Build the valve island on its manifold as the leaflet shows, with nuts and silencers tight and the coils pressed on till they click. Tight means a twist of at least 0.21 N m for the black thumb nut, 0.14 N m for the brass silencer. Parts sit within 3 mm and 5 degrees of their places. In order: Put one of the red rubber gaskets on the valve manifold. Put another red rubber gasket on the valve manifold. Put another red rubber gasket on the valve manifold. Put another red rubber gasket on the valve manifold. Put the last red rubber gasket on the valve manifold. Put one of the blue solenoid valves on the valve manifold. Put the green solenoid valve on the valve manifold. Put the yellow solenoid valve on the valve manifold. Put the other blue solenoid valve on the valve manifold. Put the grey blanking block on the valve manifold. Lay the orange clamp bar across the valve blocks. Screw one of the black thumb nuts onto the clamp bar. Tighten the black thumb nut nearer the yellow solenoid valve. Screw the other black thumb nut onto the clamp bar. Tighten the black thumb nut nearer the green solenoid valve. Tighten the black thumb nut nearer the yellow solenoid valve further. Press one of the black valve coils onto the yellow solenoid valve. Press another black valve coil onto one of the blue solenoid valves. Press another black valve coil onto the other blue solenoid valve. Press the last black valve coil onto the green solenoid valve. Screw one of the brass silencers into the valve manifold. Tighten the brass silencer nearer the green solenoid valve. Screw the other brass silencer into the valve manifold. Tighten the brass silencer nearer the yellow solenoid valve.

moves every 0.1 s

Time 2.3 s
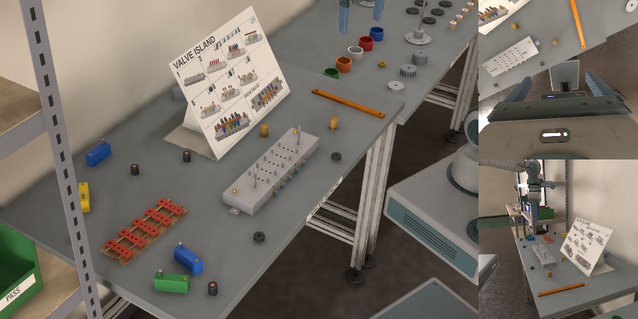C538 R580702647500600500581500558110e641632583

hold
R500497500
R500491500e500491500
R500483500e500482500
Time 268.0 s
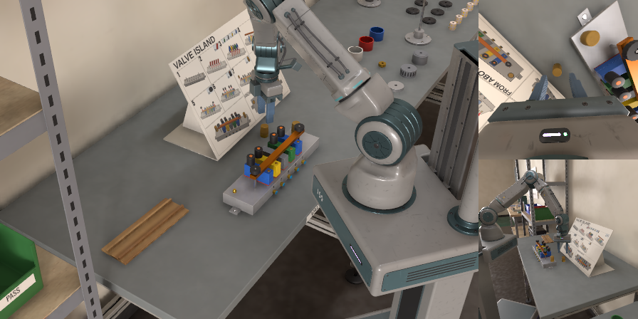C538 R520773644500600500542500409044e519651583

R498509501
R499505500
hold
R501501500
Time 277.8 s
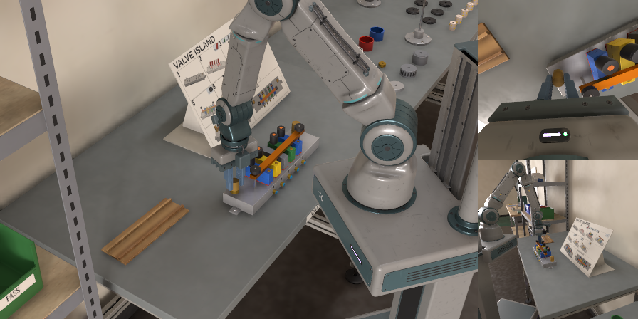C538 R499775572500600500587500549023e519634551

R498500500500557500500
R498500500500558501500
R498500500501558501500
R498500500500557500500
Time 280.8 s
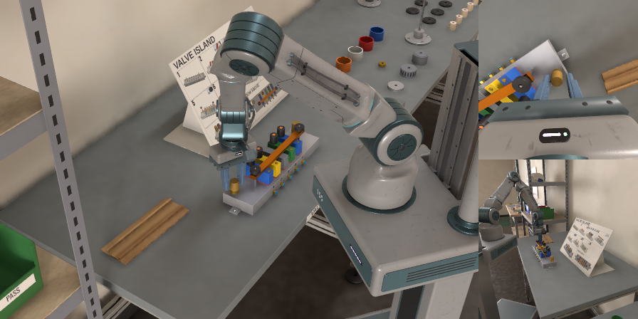C538 R498775572500600500415500448033e507646519

R500501500500441500500
R500500499500440500500
R500500500500440500500
R501500500500441500500
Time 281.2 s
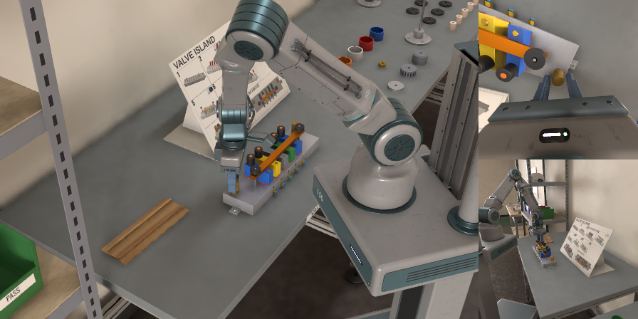C538 R498776572500600500486500401033e509642526

R500500499501441500500
R500500499501441500500
R501500500500440499500
R501500500500440499500
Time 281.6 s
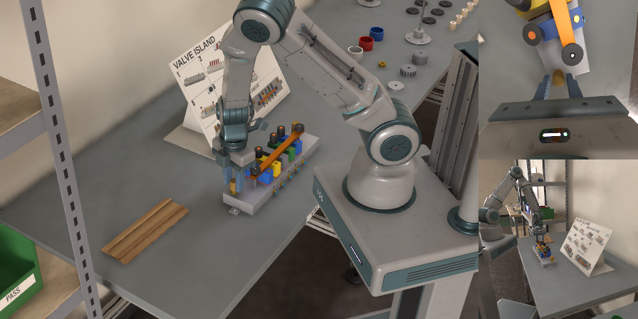C538 R498776572500600501575500434033e513638535

R501500500500441500500
R501499500500441500500
R501499500500441500500
R500500500500441500500
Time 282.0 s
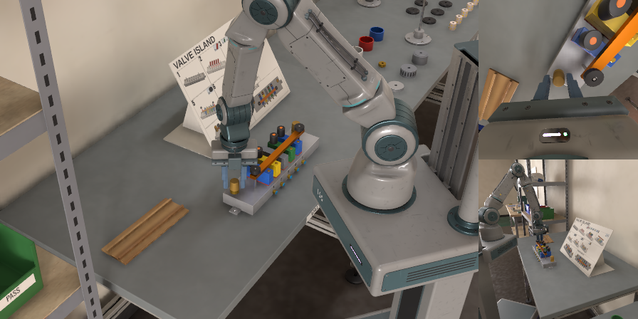C538 R498776572500600501599500516033e517635544

R500500501500441499500
R500500501500441499500
R500500500500441500500
R501500500500441500500
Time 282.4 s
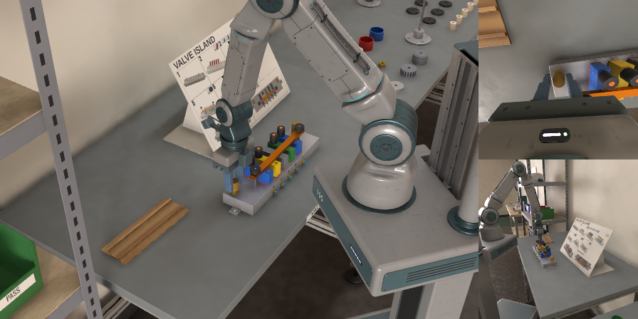C538 R498776572500600500550500586033e520634553

R501500501500441499500
R500500501500441499500
R500500500500441500500
R500500500500441500500
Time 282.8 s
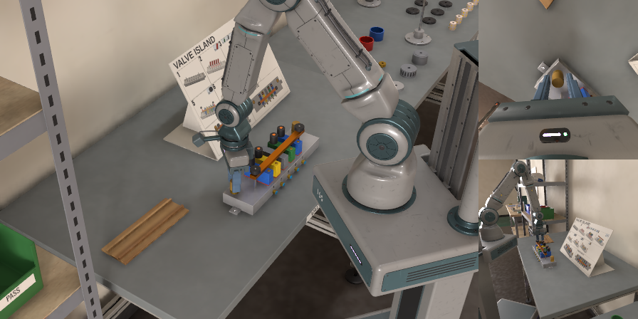C538 R498776572500600500465500594033e523633559

R500500500500441500500
R500500501500441500500
R500500501500441500500
R500500500500441500500
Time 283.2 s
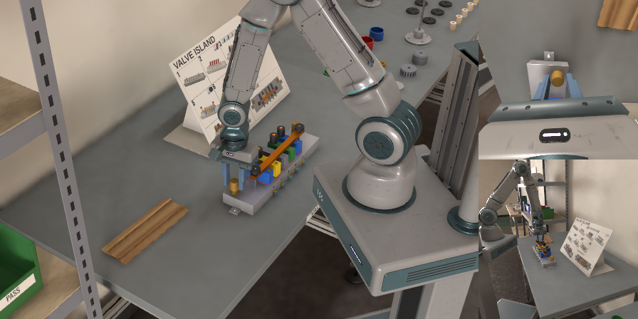C538 R498776572500600500405500532033e526633566

R499500500500442500500
R500500500500442500500
R500500500500441500500
R500500500500441500500e506503514
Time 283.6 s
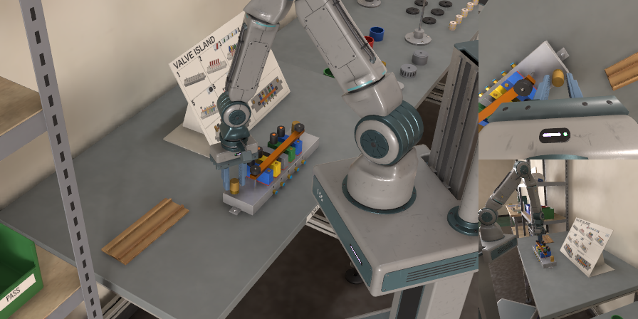C538 R498776572500600500415500448033e530635573

R500500500500441500500
R499500499500441500500
R500500499500441500500
R500500500500454500467
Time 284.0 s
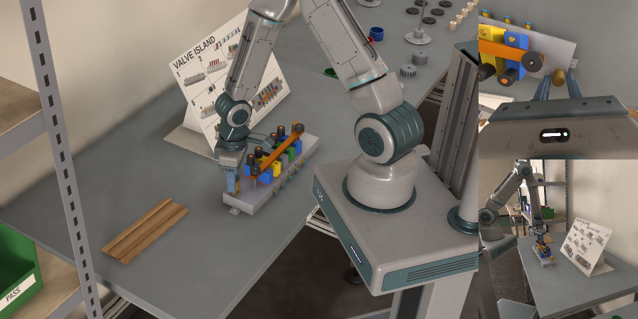C538 R498776572500600500484500401033e533636581

R500500500500478500500
R500500500500494500500
hold
R500500500500514500500
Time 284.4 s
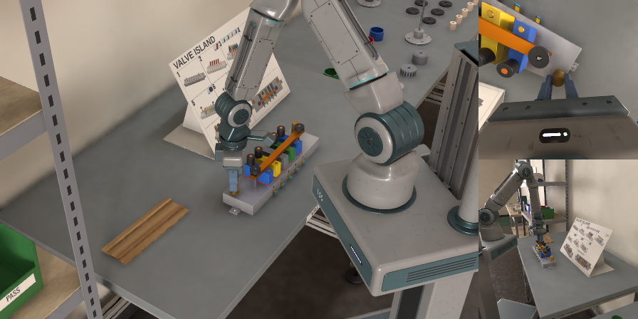C538 R498776572500600500494500400023e534637583

R500500500500537500500
R500500500500553500500
R500500500500558500500
R500500500500559500500
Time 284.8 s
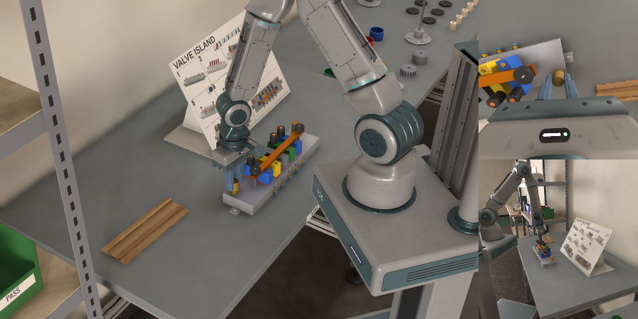C538 R498776572500600500426500432023e531635576

R500500500500559500500
R500500500500558500500
R500500500500558500500
R500500500501559500500
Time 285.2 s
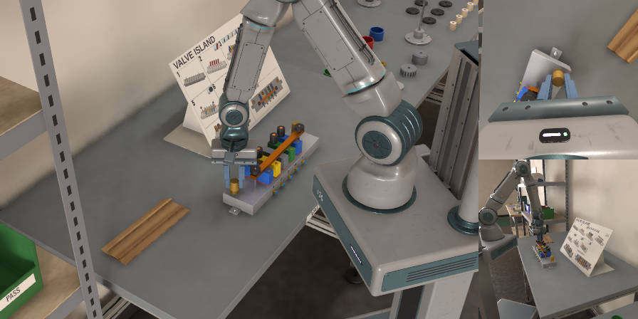C538 R498776572500600500400500502023e528634569

R500500499501559500500
R499500499500558501500
R499499499500558501500
R499499499500558501500
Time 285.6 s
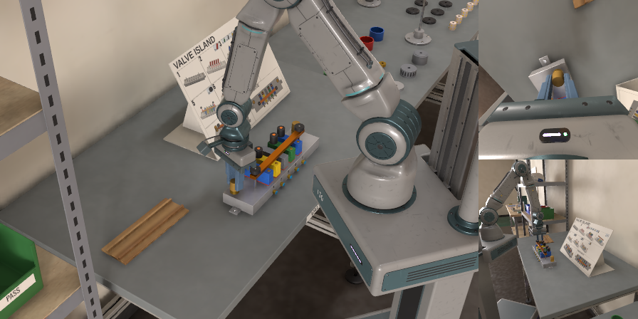C538 R499776572500600500438500578023e524633562

R499499499500558501500
R498499500500559501500
R498499500500559500500
R498499500500558500500
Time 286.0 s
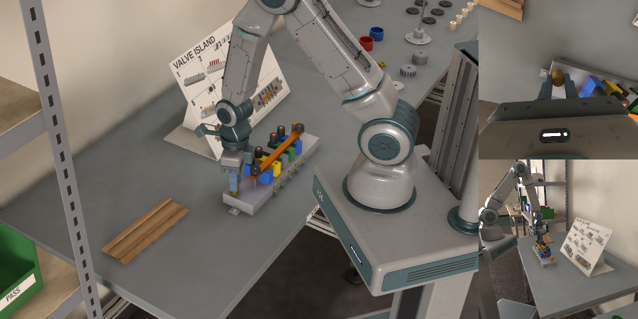C538 R499776572501600500531500595023e522634557

R498499500501558501500
R498499500501559501500
R498499500500559501500
R498499500500558500500
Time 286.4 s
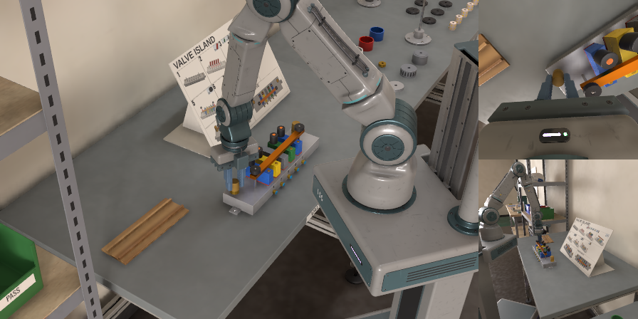C538 R499776571500600500593500538023e519634550

R498499500500558500500
R498499500500558500500
R498499500501558500500e490506474
R498499501500559500500
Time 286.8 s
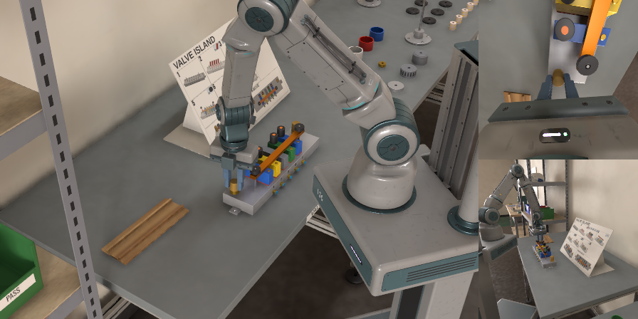C538 R498776572501600500589500454023e515636541

R499499501500559501500
R499499500500558501500
R499499500500558500500
R499498500500559500500
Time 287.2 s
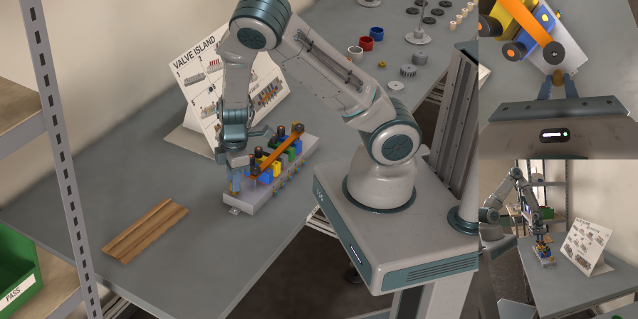C538 R498776572500600500532500405023e511640532

R499498500500559500500
R499498500500558500500
R499498500500558500500
R499498500500546500500e495510482
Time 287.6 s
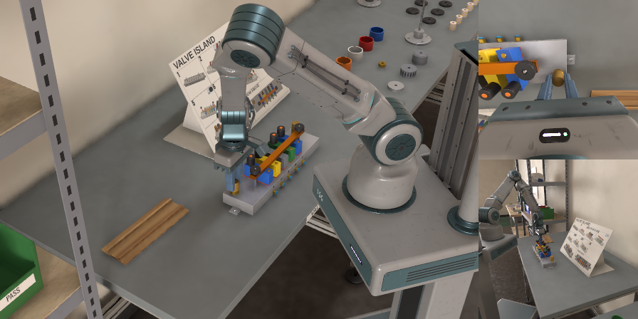C538 R498776572500600500441500419023e507645523

R499498499500523500500
hold
hold
R499498499500499500510
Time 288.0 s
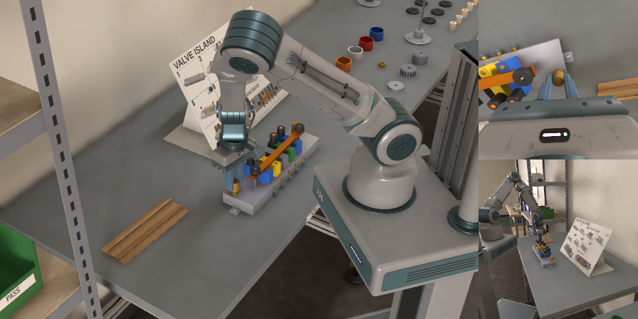C538 R498776572500600500432500427023e507646521

R499498499500499500509
hold
hold
R501500500500496500500
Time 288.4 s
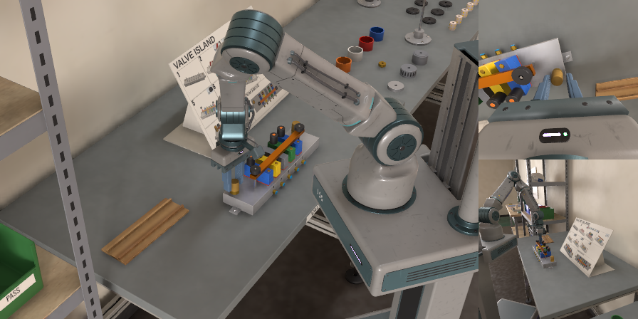C538 R498776572500600500432500426032e507646520

R500500500500476500500
R500500500500455500500
R500500500500445500500
R501500500500443500500
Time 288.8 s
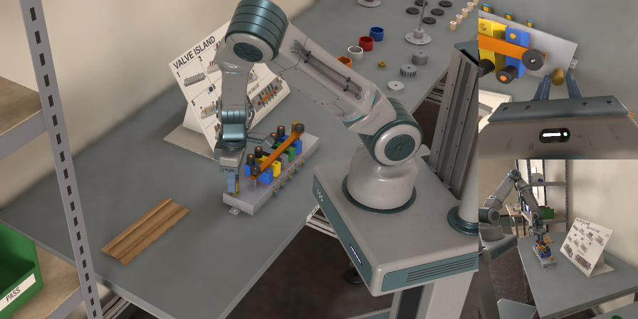C538 R498776572500600500491500400032e509643525

R501500499500442500500
R501500499500443500500
R500500500500443500500
R500500500500443500500
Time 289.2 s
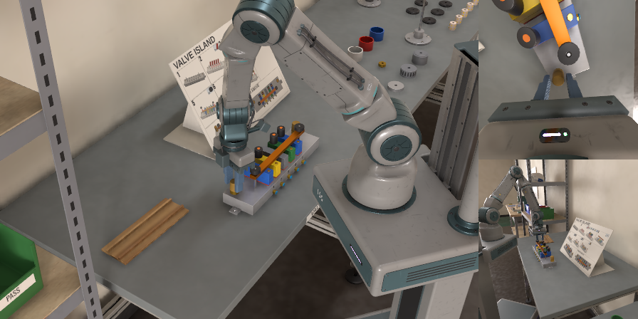C538 R498776572500600500561500421032e512638534

R501500500500443500500
R501499500500443500500
R501499500500443500500
R500500500500443500500
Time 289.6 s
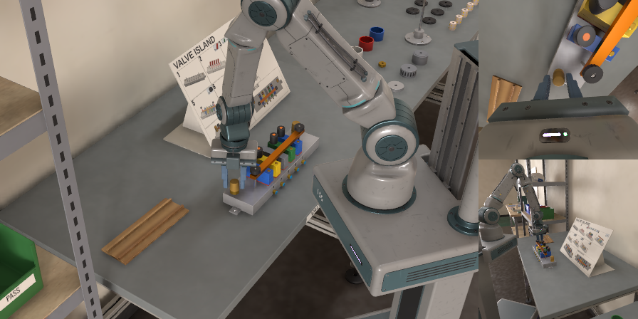C538 R498775572500600500600500493032e516635544

R500500501500443499500
R500500501500443500500
R501500500500443500500
R501500501500443500500
